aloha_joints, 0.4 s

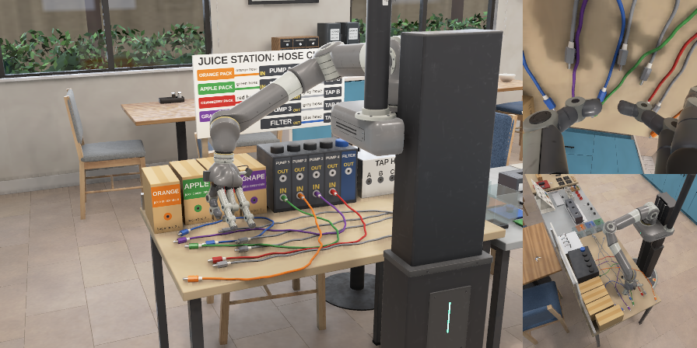R joints 0 92 64 98 -111 69 -117, 399 416 885, -8 10 -99, -96 -28 5, 22, tips 0 -24 158, 30 122 159, 0 22 160, -30 123 159. Torso joints 980. Base. Camera -1181 764 1508, 92 -28 -29, -30 -96 -2
[0.003, 1.611, 1.115, 1.717, -1.936, 1.196, -2.037, 0.15, 0.000, -0.024, 0.158, 0.030, 0.122, 0.159, 0.000, 0.022, 0.160, -0.030, 0.123, 0.159, 0.980, 0.000, 0.000, 0.000]

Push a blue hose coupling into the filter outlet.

[-0.067, 1.634, 1.108, 1.630, -1.924, 1.178, -2.059, 0.14, 0.000, -0.024, 0.157, 0.030, 0.126, 0.156, 0.000, 0.021, 0.160, -0.030, 0.125, 0.157, 0.980, 0.000, 0.000, 0.001]
